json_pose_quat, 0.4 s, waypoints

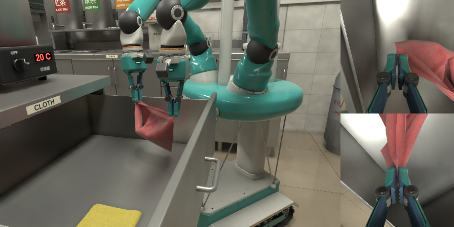R 528 107 798, 3 14 -99, 98 17 6, 2. L 500 308 801, -1 0 -100, 70 -71 0, 2. Camera 781 811 990, -45 -83 -32, -88 48 -3
{"right": {"position": [0.528, 0.107, 0.798], "rotation": [0.031, -0.639, -0.766, -0.063], "gripper": 0.002}, "left": {"position": [0.500, 0.308, 0.801], "rotation": [0.001, 0.925, 0.380, -0.004], "gripper": 0.002}}

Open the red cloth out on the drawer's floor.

{"right": {"position": [0.552, 0.078, 0.681], "rotation": [0.006, -0.799, -0.602, -0.004], "gripper": 0.000}, "left": {"position": [0.609, 0.270, 0.703], "rotation": [0.000, 0.925, 0.381, 0.000], "gripper": 0.000}}
